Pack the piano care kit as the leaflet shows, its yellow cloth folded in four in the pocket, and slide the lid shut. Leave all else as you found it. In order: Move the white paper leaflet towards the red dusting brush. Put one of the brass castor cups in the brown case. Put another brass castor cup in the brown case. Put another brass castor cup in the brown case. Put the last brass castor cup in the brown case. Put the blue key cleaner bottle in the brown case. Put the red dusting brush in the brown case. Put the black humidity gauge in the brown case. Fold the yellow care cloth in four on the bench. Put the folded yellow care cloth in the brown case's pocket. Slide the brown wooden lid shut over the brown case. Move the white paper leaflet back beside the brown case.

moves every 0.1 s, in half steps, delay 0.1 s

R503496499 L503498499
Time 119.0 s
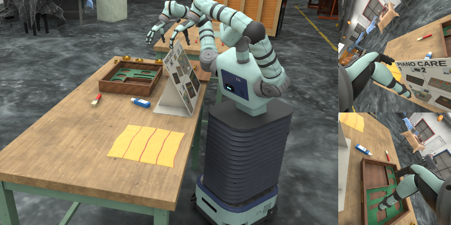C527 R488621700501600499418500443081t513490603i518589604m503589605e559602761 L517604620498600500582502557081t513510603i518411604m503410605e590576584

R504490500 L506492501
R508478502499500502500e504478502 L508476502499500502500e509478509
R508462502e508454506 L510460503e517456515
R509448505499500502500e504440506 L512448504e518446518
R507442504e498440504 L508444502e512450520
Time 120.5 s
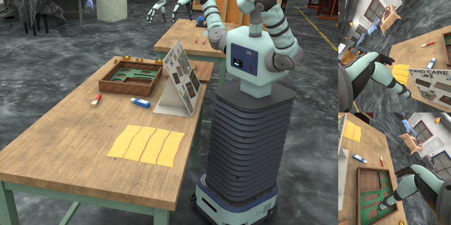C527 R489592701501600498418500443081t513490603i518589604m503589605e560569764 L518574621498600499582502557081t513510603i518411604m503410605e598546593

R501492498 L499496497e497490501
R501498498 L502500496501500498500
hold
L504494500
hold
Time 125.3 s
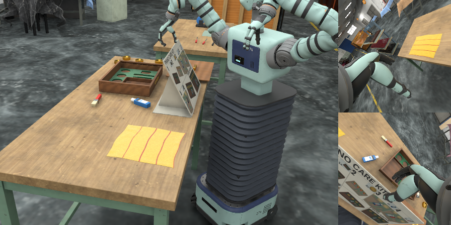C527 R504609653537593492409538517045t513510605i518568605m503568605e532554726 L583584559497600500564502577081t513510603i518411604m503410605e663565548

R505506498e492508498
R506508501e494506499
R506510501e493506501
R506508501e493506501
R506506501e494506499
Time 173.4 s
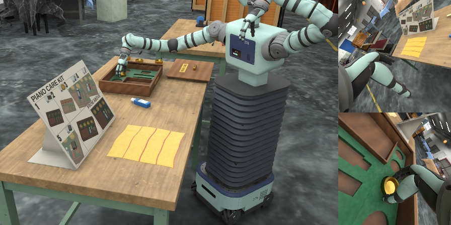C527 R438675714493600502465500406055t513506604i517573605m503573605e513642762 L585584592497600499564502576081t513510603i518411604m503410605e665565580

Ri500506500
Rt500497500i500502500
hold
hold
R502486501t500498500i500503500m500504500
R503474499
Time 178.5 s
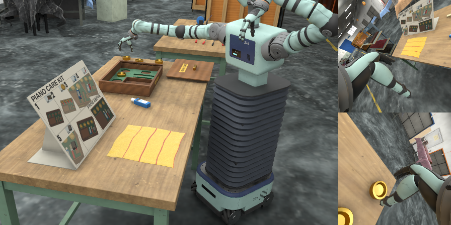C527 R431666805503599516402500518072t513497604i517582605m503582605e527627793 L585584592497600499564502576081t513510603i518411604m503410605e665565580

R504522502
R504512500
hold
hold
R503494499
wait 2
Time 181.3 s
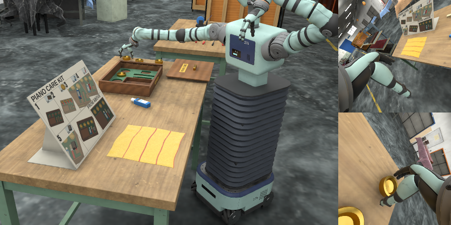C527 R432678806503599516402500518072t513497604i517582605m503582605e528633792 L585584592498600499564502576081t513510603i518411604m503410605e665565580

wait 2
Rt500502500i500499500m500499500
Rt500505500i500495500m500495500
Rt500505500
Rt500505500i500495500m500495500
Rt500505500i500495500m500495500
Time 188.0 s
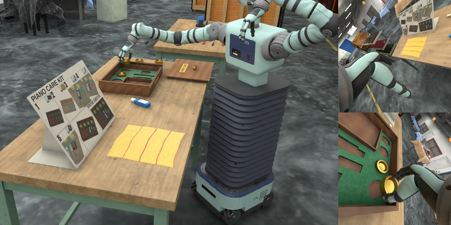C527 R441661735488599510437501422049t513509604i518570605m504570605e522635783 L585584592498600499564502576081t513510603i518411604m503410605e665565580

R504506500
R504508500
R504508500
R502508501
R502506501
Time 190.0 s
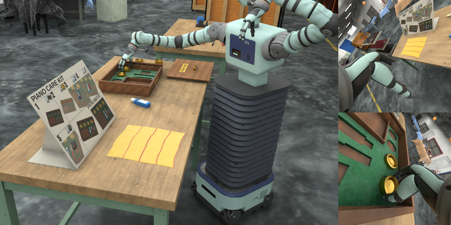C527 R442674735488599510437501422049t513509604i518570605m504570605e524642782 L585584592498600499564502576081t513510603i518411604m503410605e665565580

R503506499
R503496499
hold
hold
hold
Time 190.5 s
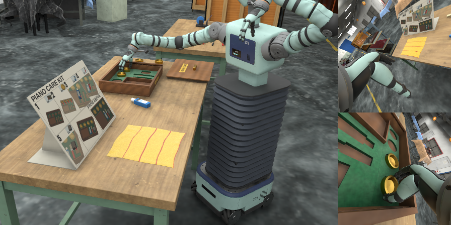C527 R442675735488599510437501422049t513509604i517570605m504570605e524642781 L585584592498600499564502576081t513510603i518411604m503410605e665565580

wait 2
Rt500513499i499492500
Rt500506500i500496500m500498500
Rt500499500i500501500m500501500
Rt500499500
Rt500499500i500502500m500502500
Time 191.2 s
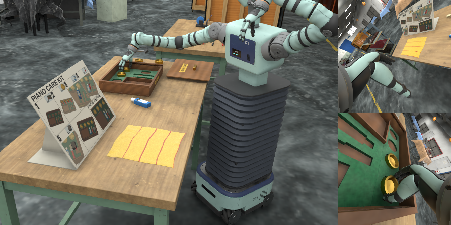C527 R442675735488599510437501422050t513507604i517571605m504570606e524642781 L585584592497600499564502576081t513510603i518411604m503410605e665565580

Rt500498500i500502500m500503500
Rt500496500i500504500m500504500
Rt500496500i500505500m500504500
Ri500503500
hold
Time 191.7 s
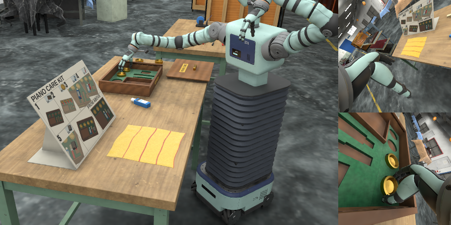C527 R442675735488599510437501422059t513503604i517575605m504575606e524642781 L585584592498600499564502576081t513510603i518411604m503410605e665565580

hold
hold
R503486499
R503472499
R504460500
R504452500
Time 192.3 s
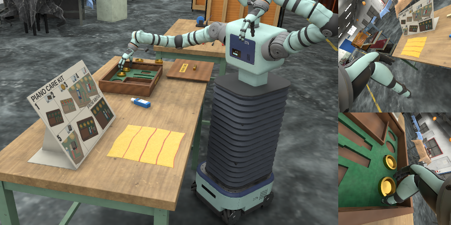C527 R442671735488599510437501422061t513502604i517576605m504576606e524641782 L585584592498600499564502576081t513510603i518411604m503410605e665565580

R504444502
R501442503
R502464501
R502486501
hold
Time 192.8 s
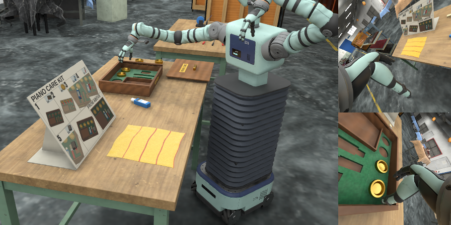C527 R442660735488599510437501422061t513502604i517576605m504576606e522634783 L585584592497600499564502576081t513510603i518411604m503410605e665565580

hold
hold
hold
R505482507500504500500t500495500i500505500m500506500
R509470518500508500500
R512476529498514499500
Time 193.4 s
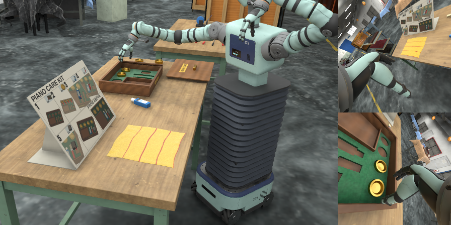C527 R442658736489599510436501423067t513500605i518579605m503579606e522634784 L585584592498600499564502576081t513510603i518411604m503410605e665565580

R514488539498518499500
R515494546498520499500
R515494546498522499500
R515494546498522499500
R516496544498520499500
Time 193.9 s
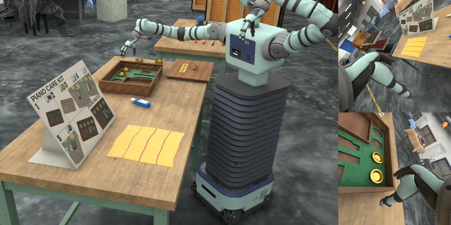C527 R445656747491599510423500436072t513497604i518581605m503582606e527630792 L585584592497600499564502576081t513510603i518411604m503410605e665565580

R515496546498520499500e521500520
R515496546498522499500
R515496546498522499500
R517494547498520499500
R519496547499520497500
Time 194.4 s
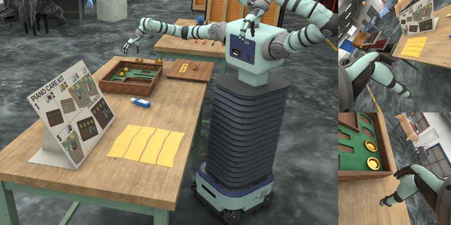C527 R448656760494599509412499453072t513497604i518581605m503582606e535629798 L585584592498600499564502576081t513510603i518411604m503410605e665565580

R519496547499522497500
R518494545500522500500
R517494542500522500500
R516496544498520499500
R515498546498520499500
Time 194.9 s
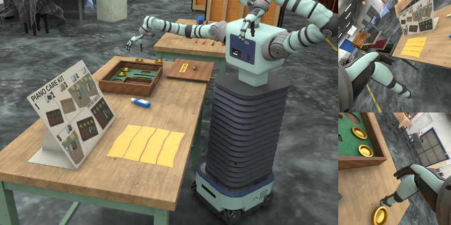C527 R452655773497600509404499472072t513497604i518581605m503582606e541628804 L585584592498600499564502576081t513510603i518411604m503410605e665565580

R515498546498522499500
R516498544499520497500
R514506543501516498500
R512516542500512500500
R511530541500508500500
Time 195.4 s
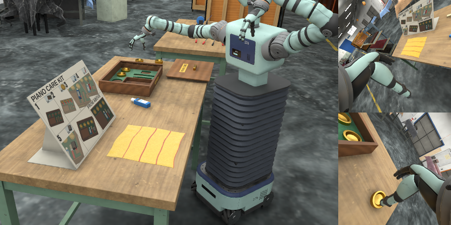C527 R455657785499600507401500489072t513497604i518581605m503582606e547629807 L585584592497600499564502576081t513510603i518411604m503410605e665565580

R511540537
R509542527
R505538516
R503530508
R502520501
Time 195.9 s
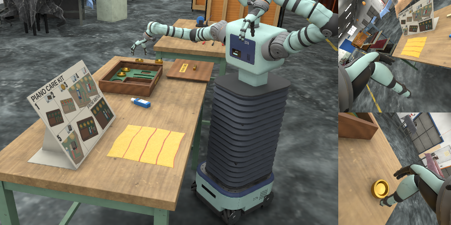C527 R456668793500600507400501492072t513497604i518581605m503582606e551635807 L585584592498600499564502576081t513510603i518411604m503410605e665565580

R503510499
hold
hold
hold
R503498499e498508495
R503502499
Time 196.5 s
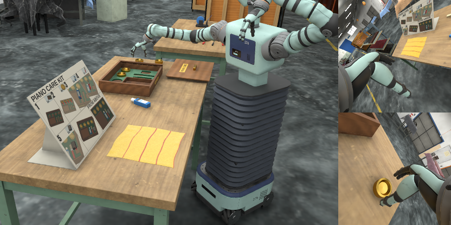C527 R456670793500600507400500492072t513497604i518581605m503582606e552637806 L585584592498600499564502576081t513510603i518411604m503410605e665565580

R503504499
R505506498
R504506497
R504506497
R504506497
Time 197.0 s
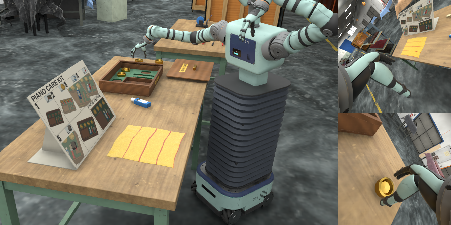C527 R456673793500600507400500492072t513497604i518581605m503582606e552639805 L585584592498600499564502576081t513510603i518411604m503410605e665565580

R503508499500502500500
R503508499
R503508499
R503508499
R503506499
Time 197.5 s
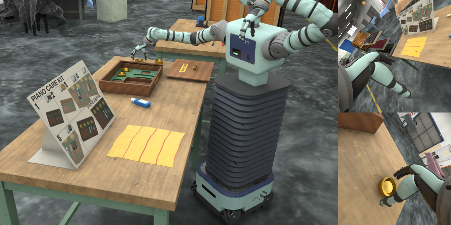C527 R457676792500600507400501493072t513497604i518581605m503582606e552640805 L585584592498600499564502576081t513510603i518411604m503410605e665565580

R503506499
R503504499
hold
hold
Rt500502500i500498500m500499500
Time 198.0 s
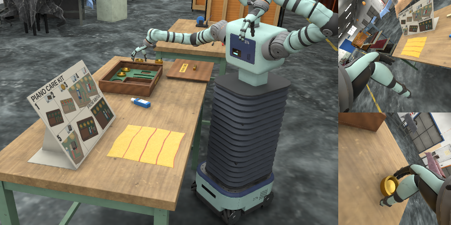C527 R457678792500600507400501493072t513497604i518581605m503582606e552641804 L585584592498600499564502576081t513510603i518411604m503410605e665565580

Rt500505500i500495500m500496500
Rt500505500i500495500
Rt500505500i500495500m500495500
Rt500505500i500495500m500495500
Rt500505500i500495500m500495500
Rt500505500i500495500m500495500
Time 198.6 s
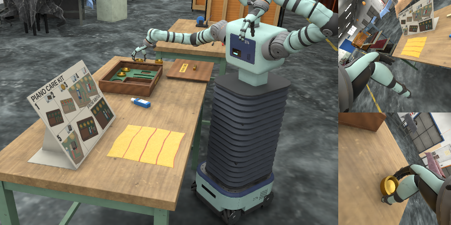C527 R457678792500600507400501493057t513505605i517573605m504575606e552641804 L585584592498600499564502576081t513510603i518411604m503410605e665565580

Rt500505500i501500500m500495500
Rt499500500i500501500m500495500
Rm500498500
Rt500505500i500496500
Rt501512499i500492500m500498499
Rt501516499i500490500m500496499
Rm500495499
R502488501i499490499m500494499
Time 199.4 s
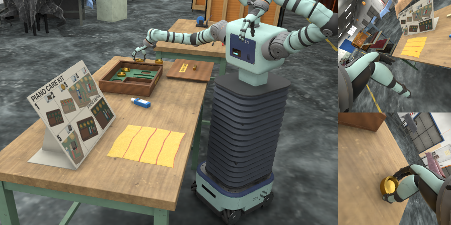C527 R457678792500600507400501493049t513509605i518571606m503571605e552641804 L585584592498600499564502576081t513510603i518411604m503410605e665565580

R503476499
R503462499
R503452499
R503444499
R504438500
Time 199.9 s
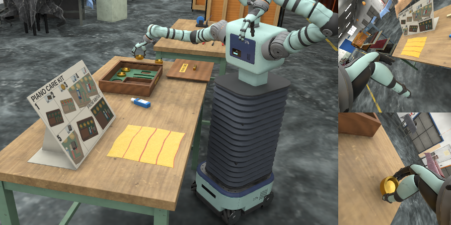C527 R457670792500600507400500492049t513508605i517570605m503570605e552638806 L585584592498600499564502576081t513510603i518411604m503410605e665565580

R502440496
R500446491500498500500
R496460478500492500500
R490474461500486500500
R490486448500484500500
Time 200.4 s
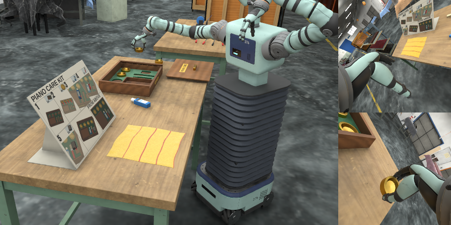C527 R456657789500600507401501488049t513508605i517570605m503570605e549630807 L585584592498600499564502576081t513510603i518411604m503410605e665565580

R491492442499482502500
R492496440499482502500
R490496441500482500500
R487494442500482500500
R489494443499482502500e471504481
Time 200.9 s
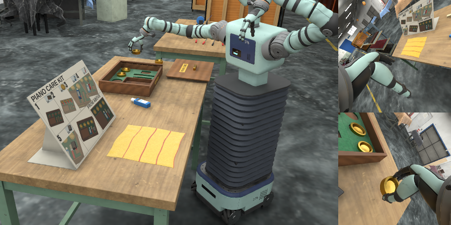C527 R452657771498600508405501470049t513508605i517570605m503570605e542628804 L585584592498600499564502576081t513510603i518411604m503410605e665565580

R489494443499482502500
R489494443499482502500
R491494442500480500500
R491494442498480499500
R490494441497482501500
